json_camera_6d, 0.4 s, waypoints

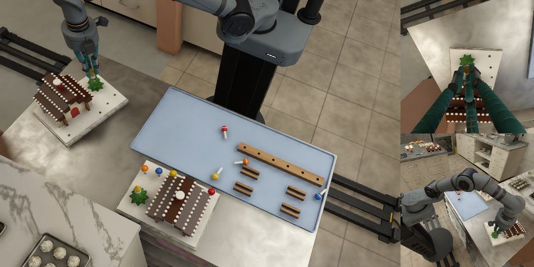R -375 -216 1154, -8 52 85, 100 0 10, 16. Base. Camera 1008, 8 -52 -85
{"arm": {"position": [-0.375, -0.216, 1.154], "rotation": [-0.053, -0.853, 0.520, 0.995, -0.002, 0.098], "gripper": 0.016}, "base": [0.000, 0.000, 0.000]}

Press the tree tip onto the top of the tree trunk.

{"arm": {"position": [-0.375, -0.213, 1.157], "rotation": [-0.053, -0.853, 0.519, 0.995, -0.003, 0.097], "gripper": 0.012}, "base": [0.000, 0.000, 0.000]}
